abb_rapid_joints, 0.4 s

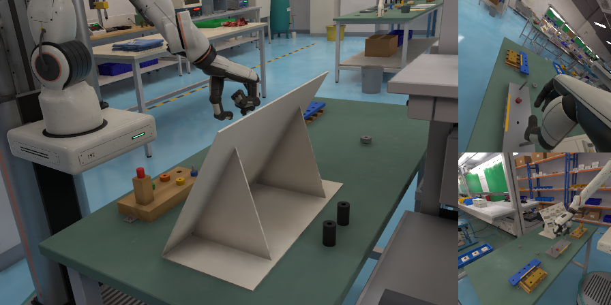R joints -22 0 140 67 31 -118, 414 270 107, 4 5 -100, 41 91 7, 11, tips 25 43 154, 25 90 157, 9 62 105, -14 57 94, -30 55 85. Torso joints 505. Base. Camera 1080 -645 465, -57 73 -37, 81 59 -7
MoveAbsJ [-22.1,0.0,140.1,67.5,31.5,-117.8], vmax, fine, tool0;
g_MoveTo 11.0;
Set_thumb [24.6,43.5,154.5];
Set_index [24.6,90.0,156.6];
Set_middle [8.8,61.7,104.8];
Set_ring [-13.9,57.1,93.8];
Set_little [-30.2,55.1,84.6];
Set_torso [505.0];
Set_base [0.0,0.0,0.0];

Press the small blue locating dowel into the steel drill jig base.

MoveAbsJ [-5.3,0.0,138.5,47.2,48.5,-126.2], vmax, fine, tool0;
g_MoveTo 11.3;
Set_thumb [24.5,43.5,154.5];
Set_index [25.2,89.9,156.8];
Set_middle [8.6,62.0,105.3];
Set_ring [-14.0,57.2,93.5];
Set_little [-29.9,55.5,84.7];
Set_base [0.0,-0.1,0.0];
